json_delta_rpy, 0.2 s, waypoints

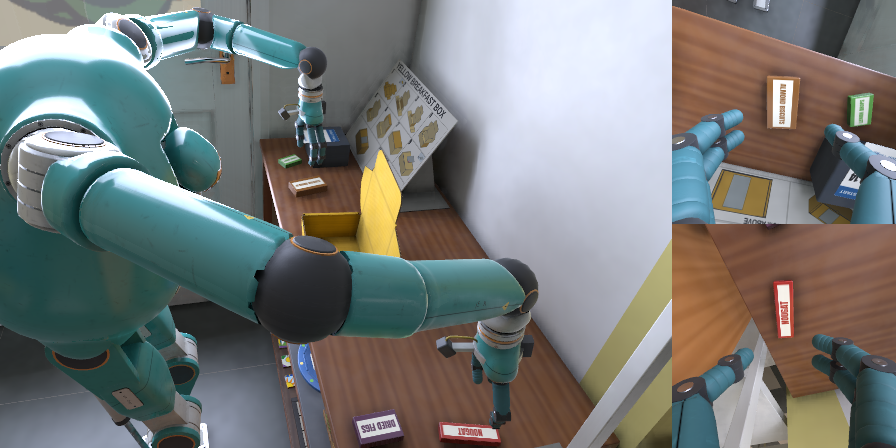R 569 -408 881, 17 -5 -98, 26 97 0, 59, tips 0 -40 145, 12 36 147, -12 36 147. L 426 359 882, 0 0 -100, -24 97 0, 82, tips 0 50 146, 12 -49 147, -12 -49 147. Base. Camera 188 -774 1533, 23 76 -61, 97 -22 8

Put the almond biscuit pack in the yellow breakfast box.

{"right": {"position": {"x": -0.6, "y": -0.1, "z": -1.0}, "rotation": {"roll": 0.5, "pitch": 0.3, "yaw": 0.0}, "grip": 0.46, "thumb": {"thumb_x": 0.0, "thumb_y": 1.4, "thumb_z": 0.3}, "index": {"index_x": 0.0, "index_y": 0.9, "index_z": 0.0}, "middle": {"middle_x": 0.0, "middle_y": 0.8, "middle_z": -0.1}}, "left": {"position": {"x": 0.7, "y": -0.3, "z": 0.3}, "rotation": {"roll": 0.0, "pitch": 0.1, "yaw": 0.0}, "grip": 0.66, "thumb": {"thumb_x": 0.0, "thumb_y": 0.3, "thumb_z": 0.0}, "index": {"index_x": 0.0, "index_y": 0.3, "index_z": -0.1}, "middle": {"middle_x": 0.0, "middle_y": -0.4, "middle_z": 0.0}}, "base": {"forward": -0.5, "left": -0.2, "turn_left": 0.0}}
